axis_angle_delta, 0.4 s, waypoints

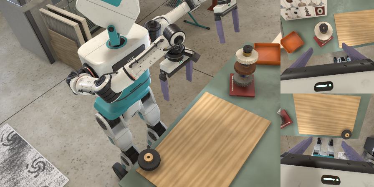R 440 5 357, 0 0 -100, 0 -100 0, 128. L 372 470 309, 34 -10 -93, 6 -99 13, 128. Camera 982 -548 1166, -57 39 -72, 68 72 -15

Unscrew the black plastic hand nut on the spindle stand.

right position: 0.0 0.0 0.0
left position: 3.8 -2.0 3.1; rotation: 0.80 -0.53 -0.30 9.6
